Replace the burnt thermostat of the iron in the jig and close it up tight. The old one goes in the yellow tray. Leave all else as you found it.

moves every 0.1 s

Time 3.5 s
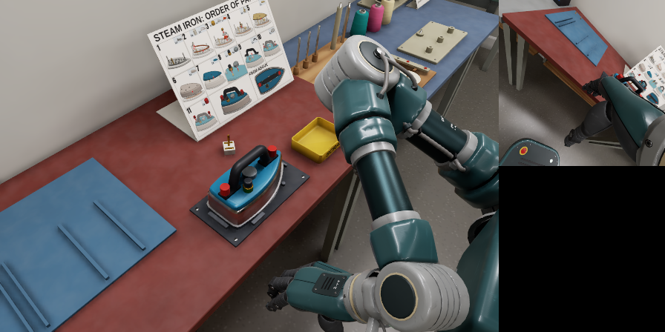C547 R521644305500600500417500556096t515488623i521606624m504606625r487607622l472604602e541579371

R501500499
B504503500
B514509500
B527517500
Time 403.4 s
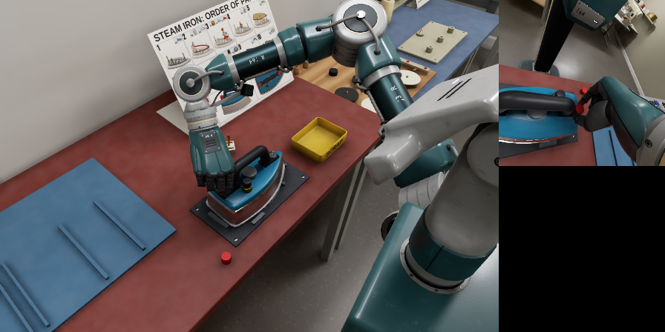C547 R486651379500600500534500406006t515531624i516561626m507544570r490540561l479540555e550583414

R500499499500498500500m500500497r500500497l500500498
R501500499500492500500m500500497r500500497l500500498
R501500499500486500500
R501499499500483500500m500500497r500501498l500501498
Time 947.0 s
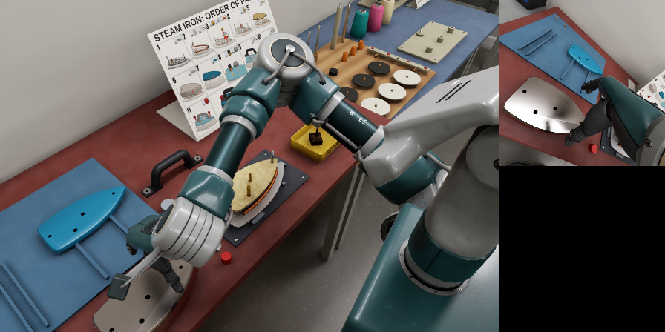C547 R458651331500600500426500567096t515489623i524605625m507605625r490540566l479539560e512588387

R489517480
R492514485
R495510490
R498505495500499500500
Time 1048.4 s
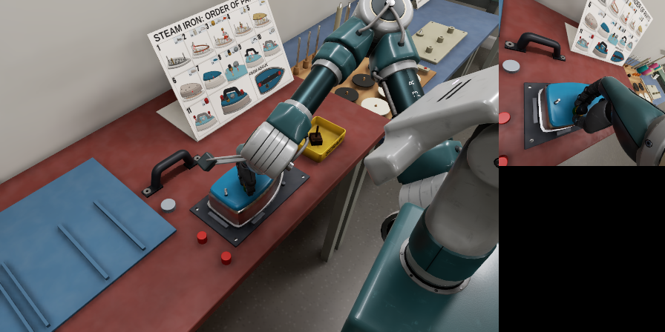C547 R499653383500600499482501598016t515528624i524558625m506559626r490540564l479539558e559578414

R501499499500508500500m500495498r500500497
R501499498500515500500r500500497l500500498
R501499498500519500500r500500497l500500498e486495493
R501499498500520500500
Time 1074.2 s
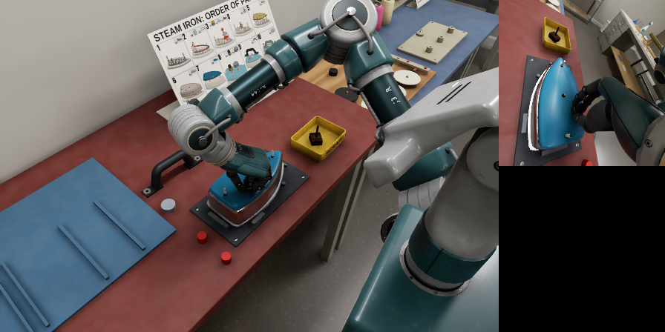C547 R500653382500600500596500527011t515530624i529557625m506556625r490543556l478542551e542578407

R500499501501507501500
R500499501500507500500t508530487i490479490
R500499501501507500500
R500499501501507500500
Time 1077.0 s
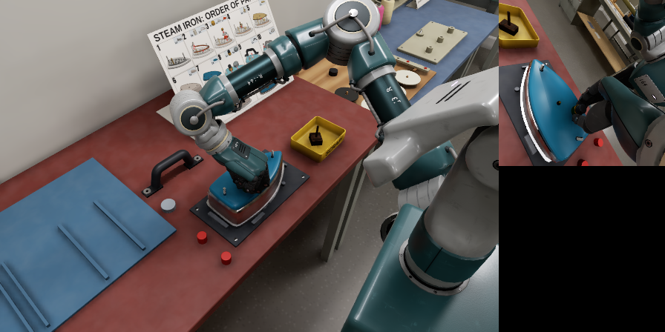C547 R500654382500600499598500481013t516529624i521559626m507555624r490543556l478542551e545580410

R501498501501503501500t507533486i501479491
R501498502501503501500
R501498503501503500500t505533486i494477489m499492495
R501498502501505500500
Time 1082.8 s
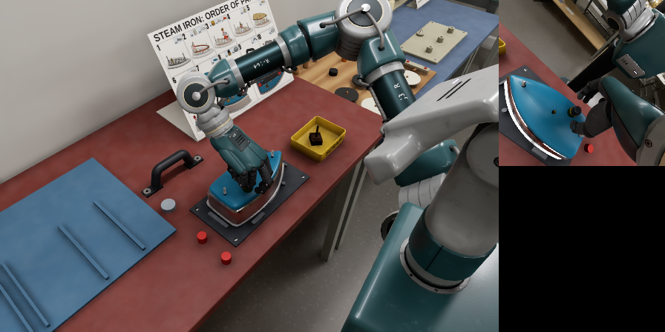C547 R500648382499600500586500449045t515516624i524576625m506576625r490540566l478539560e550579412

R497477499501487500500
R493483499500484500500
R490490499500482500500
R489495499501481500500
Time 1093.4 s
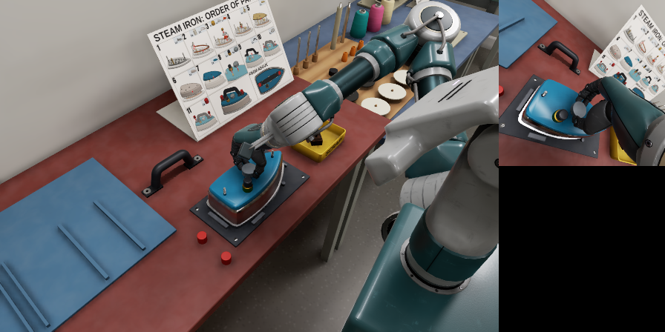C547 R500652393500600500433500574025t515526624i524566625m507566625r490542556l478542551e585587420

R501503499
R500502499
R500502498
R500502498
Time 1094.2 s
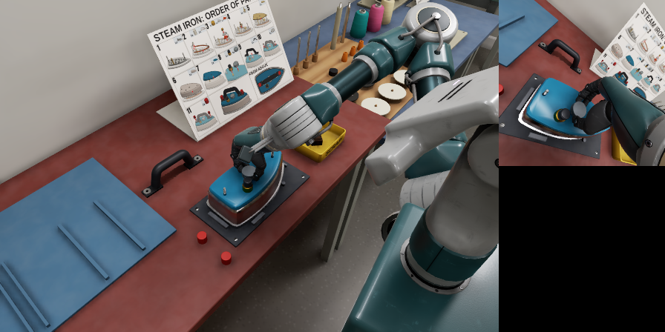C547 R500654393500600500433500574025t515526624i524566625m507566625r490542556l478542551e585588420

hold
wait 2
R501501498
hold
R501502498
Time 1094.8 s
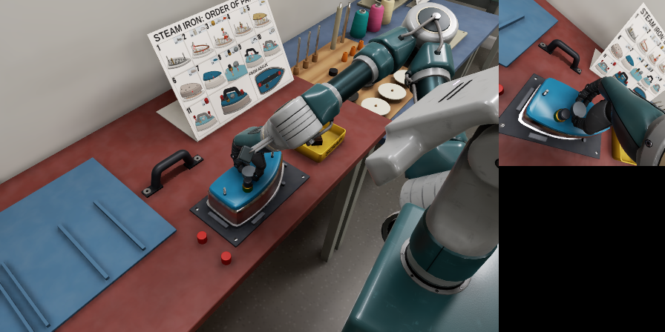C547 R500654393500600500433500574025t516525624i524565626m506565624r490543556l478542551e585588420

hold
R500503498
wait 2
R500504498
hold
R500500499500500500500
hold
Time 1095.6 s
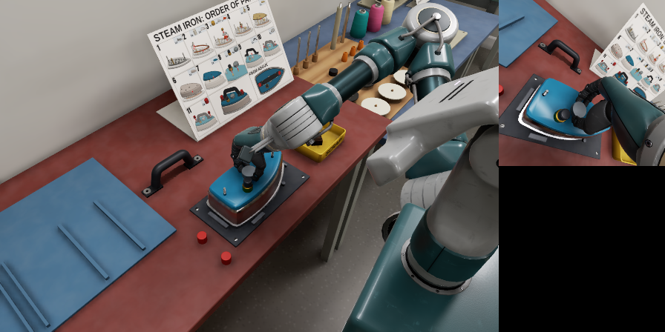C547 R500654393500600500433500574025t516525624i524565625m506565624r490543556l478542551e585588420

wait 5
R501500498
R501499498t501523493m500490496
hold
R501498499
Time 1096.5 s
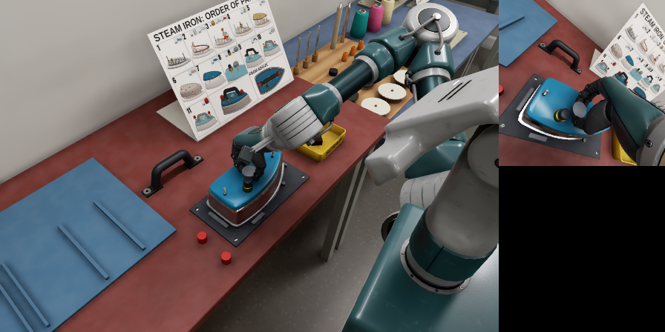C547 R500654393500600500433500574025t515525624i524565626m506565624r490543556l478542551e585588420

hold
hold
R500499499
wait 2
R500499499
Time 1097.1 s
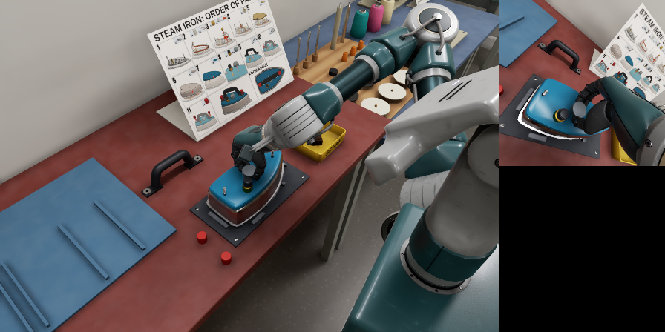C547 R500653393500600500433500574025t515525624i524565626m506565624r490543556l478542551e585588420

hold
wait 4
R500498498
R500497498
R500496499
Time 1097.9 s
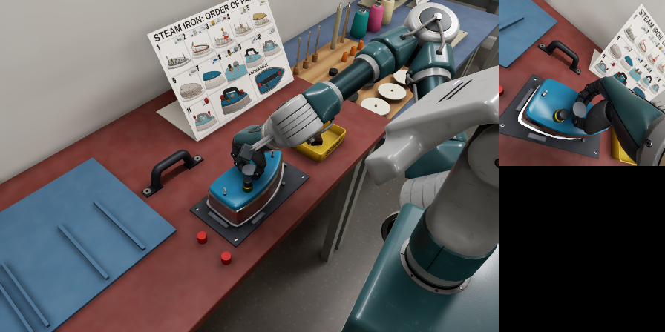C547 R500653393500600500433500574025t515525624i524565626m506565624r490543556l478542551e585588420

R500496499
R500496498
R500496498
hold
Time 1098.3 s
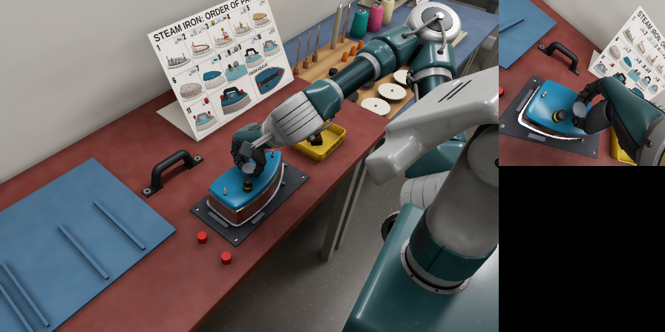C547 R500651393500600500433500574025t515525624i524565626m506565624r490543556l478542551e586588420

hold
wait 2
R500501498
R500502498
R501502499
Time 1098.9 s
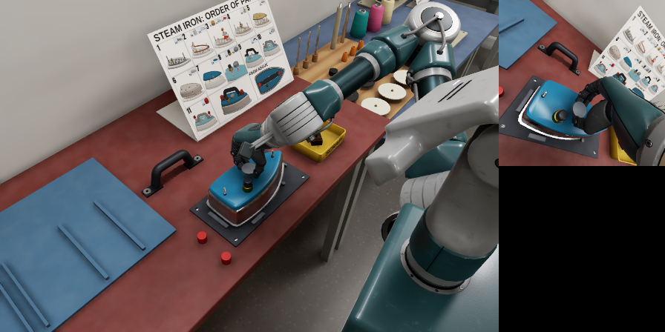C547 R500652393500600500433500574025t515525624i524565626m506565624r490543556l478542551e585588420

R501502499
hold
R500501498
hold
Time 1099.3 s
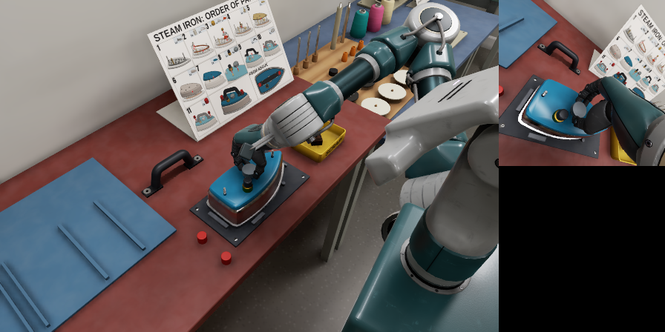C547 R500653393500600500433500574025t515525624i524565626m506565624r490543556l478542551e585588420

R500501498
Rm499491497
R500501499
R500501499
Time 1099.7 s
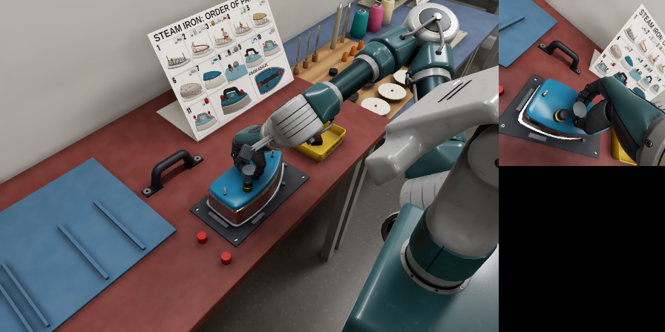C547 R500653393500600500433500574025t515526624i524565626m505565625r490543556l478542551e585588420

R500501499
hold
R500501498
hold
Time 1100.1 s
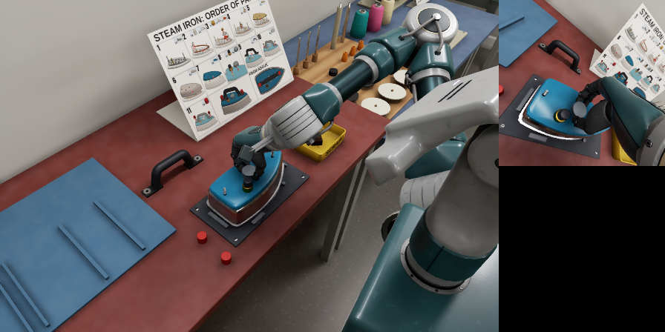C547 R500654393500600500433500574025t515526624i524565626m505565625r490543556l478542551e585589420

hold
R500500499
hold
R500501499
hold
R500499499
hold
R500500498
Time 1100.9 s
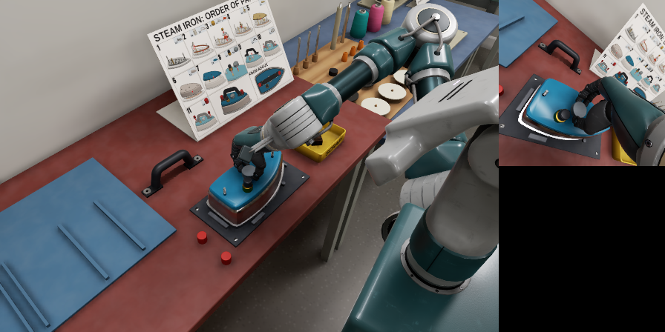C547 R500654393500600500433500574025t515526624i524565626m505565625r490543556l478542551e585589420

hold
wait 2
Rt503523493i498487496m501490496
R501502499t505535486i497481493m500484493
R501504499t506540483i497479492m500482492
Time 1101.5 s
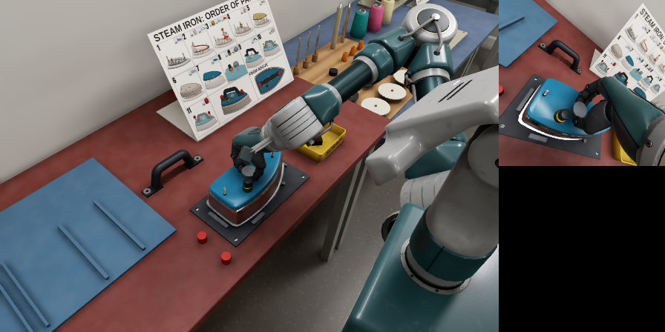C547 R500654393499600500433500574024t515526624i524565625m506565625r490543556l478542551e585589420

R501506498500500499500t506541482i497478492m499480492
R500507499m499480491
hold
R501508498
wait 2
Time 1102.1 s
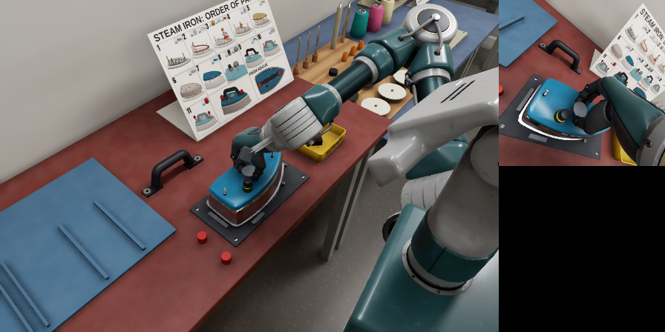C547 R500654393500600500433500574023t515526624i524564625m504565625r490543556l478542551e584589420

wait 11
R500503499t505538483i496480492m501483492
R501505499t504534486i497483494m501485493
R501505498t503531488i497484494m501486494
R502504498t503530490i498485496m501488495
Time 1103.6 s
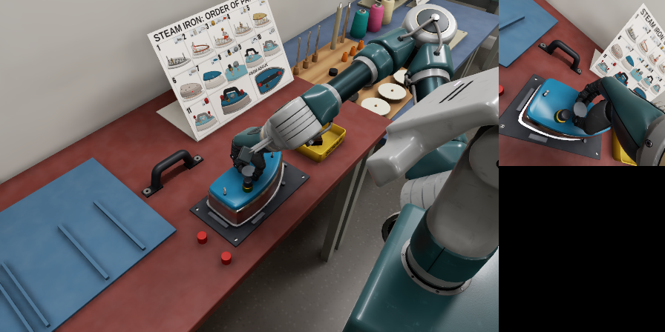C547 R500654393500600500433500574024t515526624i524564625m505565625r490543556l478542551e584589420

Rt503528491i498486496
Rt503527492
R501504498t503526492i498487496m500489496
hold
Rt503525492
Ri498488496
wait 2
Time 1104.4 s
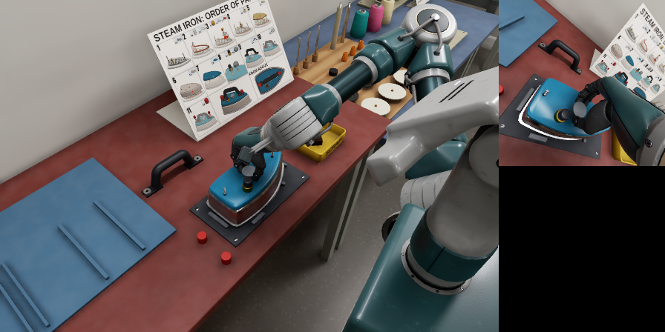C547 R500654393500600500433500574024t515526624i524565625m506565625r490543556l478542551e584589420

Rt503524493
R501503498
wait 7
R501502498
R501501499
hold
hold
hold
R500501498
hold
hold
Rt504524493i498489497m499489496
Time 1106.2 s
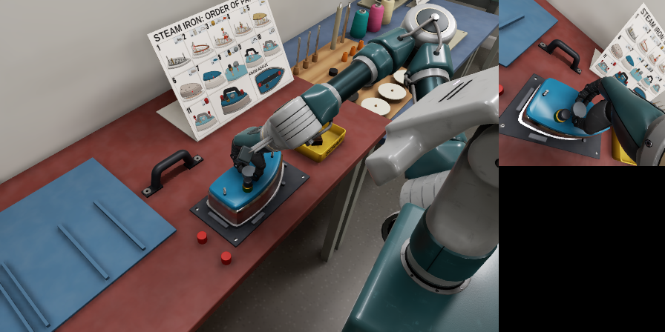C547 R500654393500600500433500574025t515525624i524565625m506565625r490543556l478542551e584589420

hold
hold
hold
R500500499
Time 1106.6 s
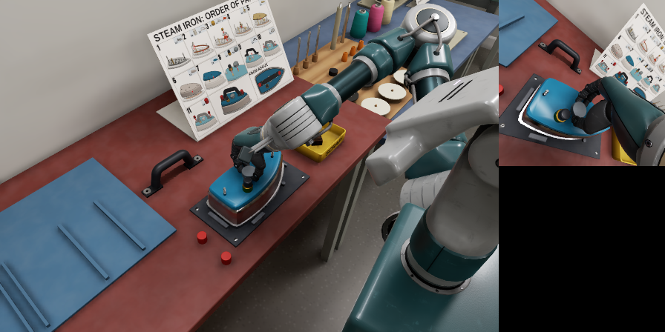C547 R500654393500600500433500574024t516525624i524565625m505565625r490543556l478542551e584589420

R500499499
hold
hold
hold
hold
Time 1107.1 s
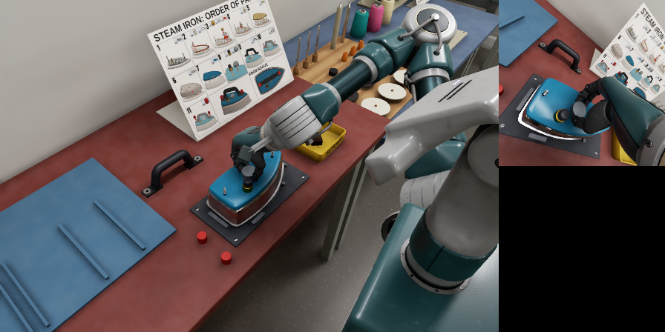C547 R500654393500600500433500574024t517526624i524565626m505565625r490543556l478542551e584589420

R500500498
hold
Rt501524493m500490496
hold
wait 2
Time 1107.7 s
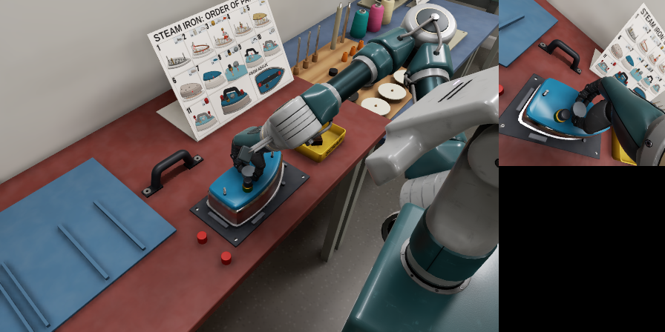C547 R500654393500600500433500574025t516526625i524565626m505565625r490543556l478542551e584589420

R501499498
hold
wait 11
Rt501524493i499489497
hold
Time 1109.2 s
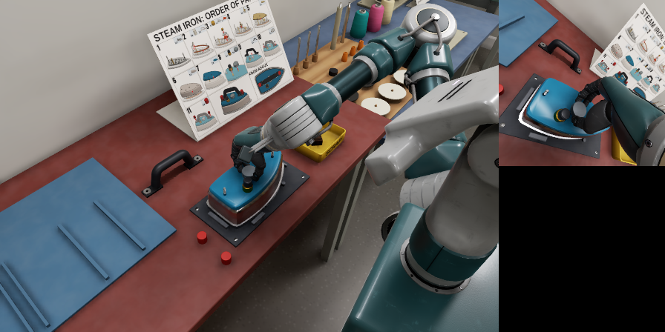C547 R500654393500600500433500574024t516526625i525565626m506565625r490543556l478542551e584589420

hold
R500499499
hold
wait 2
R500498499
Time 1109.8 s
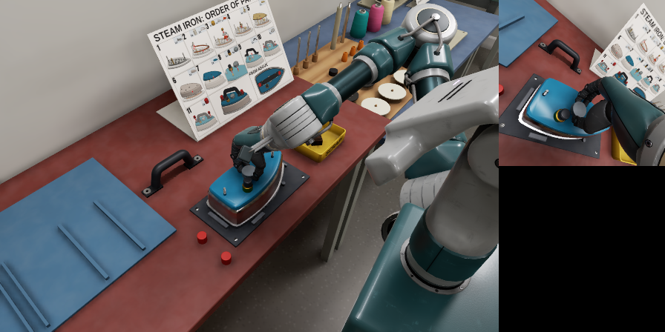C547 R500654393500600500433500574024t515526625i525565626m506565625r490543556l478542551e585589420

hold
hold
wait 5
R500498498t504535485i497483494m499483492l500500501
R500496498t506547475i496476491m499477488
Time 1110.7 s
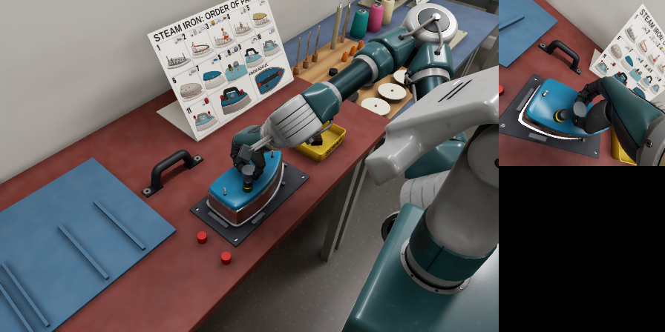C547 R500653393500600500433500574023t516527624i525565626m504565625r490543556l478542551e585589420

R500494499t506548474i495476490m500476488
R501494499m503477489
Rt506543476i492473489m506483493l500500499
Rt505542477i494470487m506482492
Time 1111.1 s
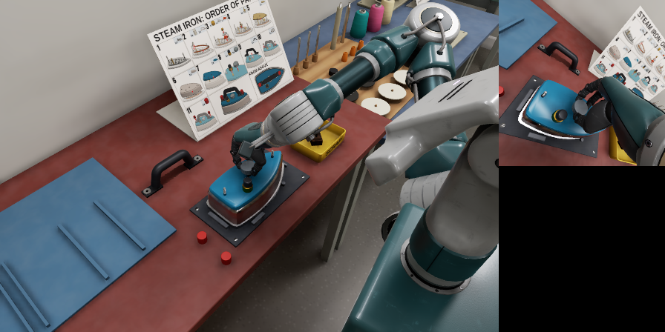C547 R500651393500600500433500574019t516532623i524569626m500563625r490543556l478542551e585588420

Ri494468487
Rt504541478i495466486m505478489
Rt503538481i494469488m504480490r500500499
R500501499t503532486i490479493m501480490
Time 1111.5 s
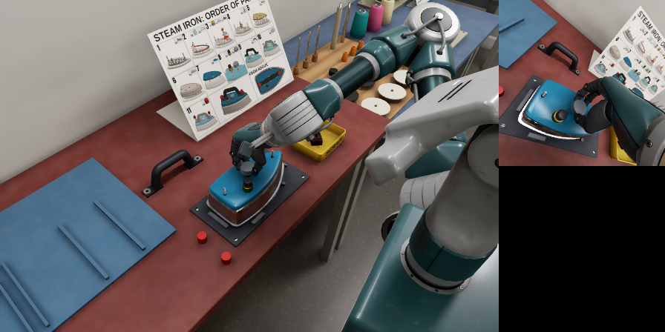C547 R500651393500600500433500574021t514531623i525568627m502565626r490543556l478542551e585588420

R500502499t505529488i493478492
R500503499i497473490m504483492
R500503498i494476491m503483492
R500503498
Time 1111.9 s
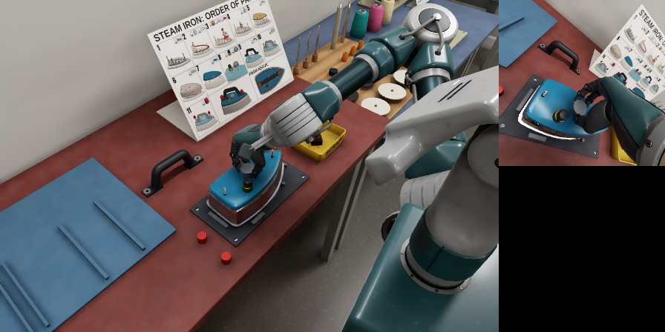C547 R500653393500600500433500574020t515530623i528567626m503564625r490543556l478542550e585589420

R500503499
R501503499
R500499499t504535484i492475490m502480490
Rt505537482i492474489
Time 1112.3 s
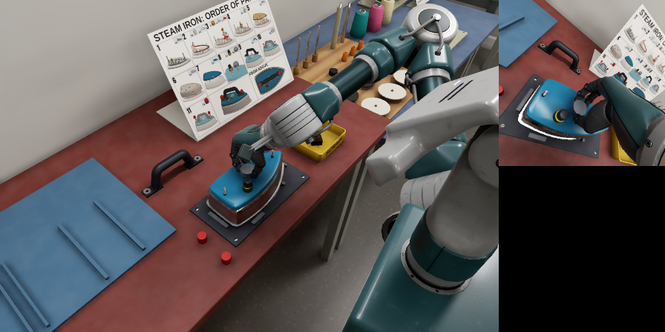C547 R500653393500600500433500574021t515530623i527567626m503564625r490543556l478542550e585589420

Ri493473489
R501500498i494472489m502479490
hold
hold
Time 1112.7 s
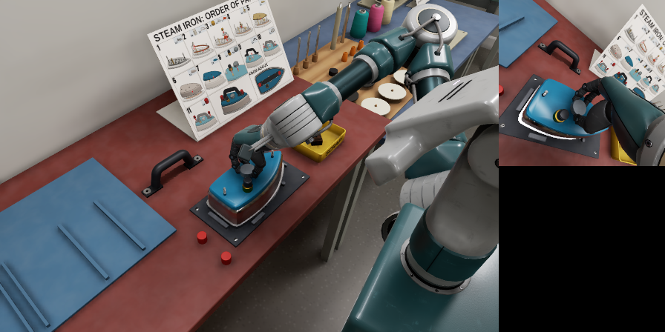C547 R500653393500600500433500574019t514530623i532564625m506565626r490543556l478542550e585589420

R500500499t506534485i489479492m500480490
R500503499t507531487i489480492m499481490
R500506499
R501508499t507534485i491476490
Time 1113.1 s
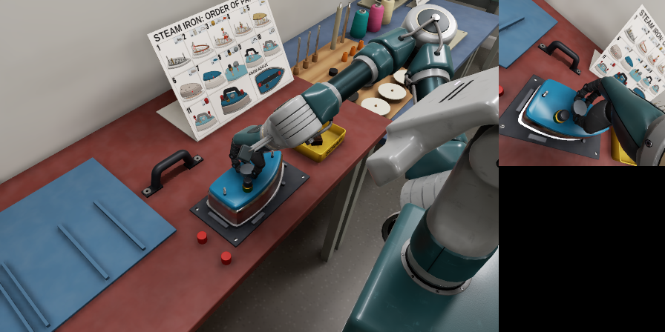C547 R500653393500600500433500574020t515529624i528565626m503563624r490543556l478542550e585589420

R501510499t507539482i492473489m502481491
R501512499t507543478i492471487m503479490
R501512499t506545474i490474489
R501512498i487477490m499477489
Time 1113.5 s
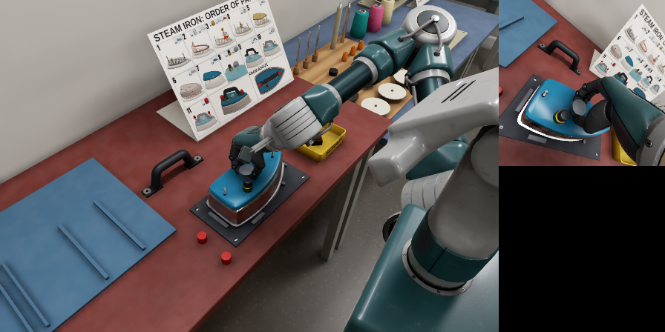C547 R500654393499600500433499574019t515529624i531563625m510564624r490543556l478542550e584590421

Rm496477489
R502512498
R502513500t507544475i494471488
R503514501
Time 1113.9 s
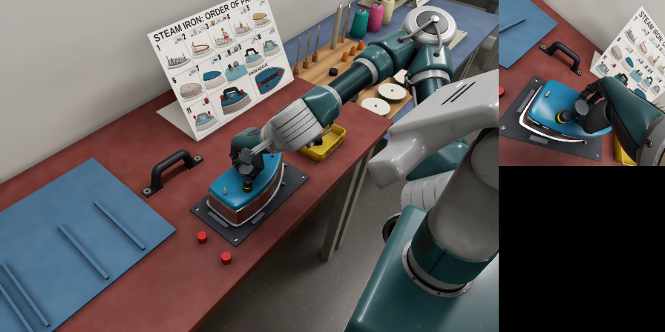C547 R499654393498600501433498574018t517531623i522567626m499561623r490543556l478542550e584590421

R503514500
Rm506481491
hold
hold
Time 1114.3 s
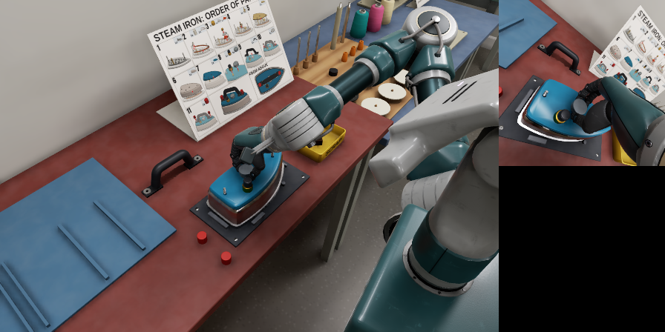C547 R500654393498600501433498574020t521530623i525567626m505562624r490543556l478542550e585590421

hold
hold
Rt500542478i495472489m500481491
R501509498t499536483i495475491m500484493
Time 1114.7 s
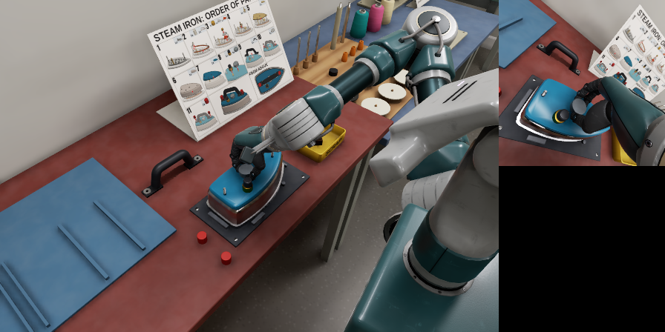C547 R500654394498600501433498575019t521530623i531566626m508562624r490543556l478542550e585590421

R501505497t498532486i493479493m499486494
R500503497t499529488i491482494m498487494
R501502498t499527490i494482494m500488495
R502501498t499525491i495483495m500489496
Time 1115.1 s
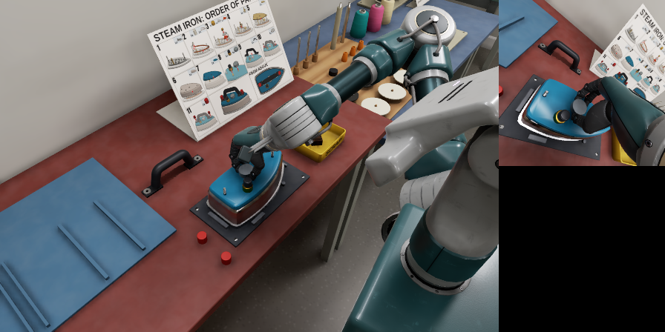C547 R500654393500600500433500574021t519529624i527567626m505563624r490543556l478542550e585590421

R501500498t499524492
Rt499523492m501490496
R501500498i495484495
Rt499522492
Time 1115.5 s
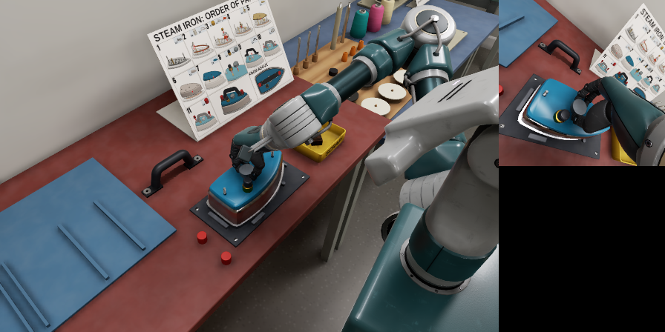C547 R500654393500600500433500574021t518529624i527567626m505563624r490543556l478542550e585590421

hold
Rt498518494i496486496m501492497
Rt497515496i496488497m501494498
Ri496487497m501493498
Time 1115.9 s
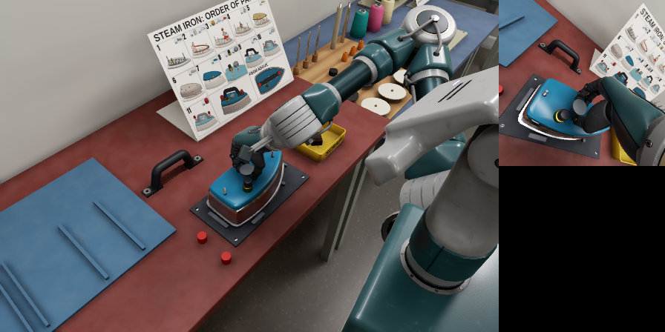C547 R500654393500600500433500574022t517528624i527567626m505564625r490543556l478542550e585590421

Rt498518494i496486496m501492497
R500500499t499521493m500491497
Rt500522492i496485495m500490496
R500499499t500518494i496487496m501492497
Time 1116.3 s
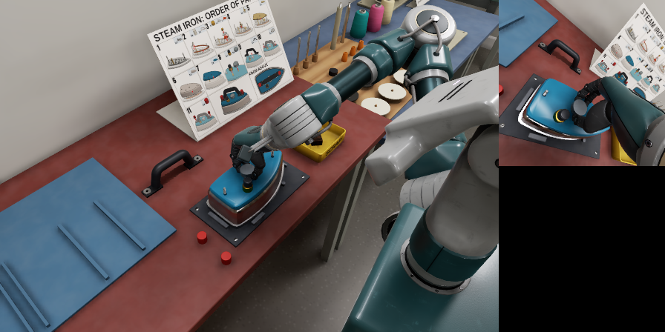C547 R500654393500600500433501574021t517529624i527566626m505564625r490543556l478542550e585590421

Rt500515496i496489497m501493498
hold
hold
Ri497490497
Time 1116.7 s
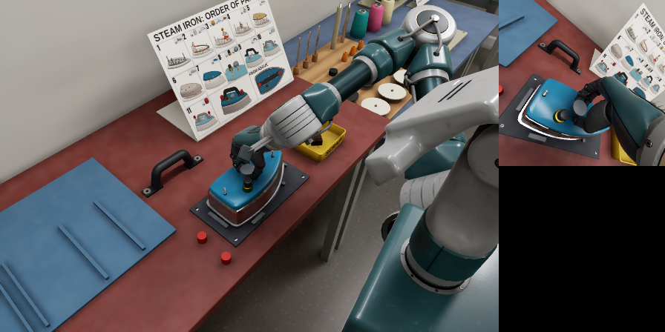C547 R500654393500600500433500574022t516528624i526566626m505564625r490543556l478542550e585590421

R500499498
hold
R500498498
hold
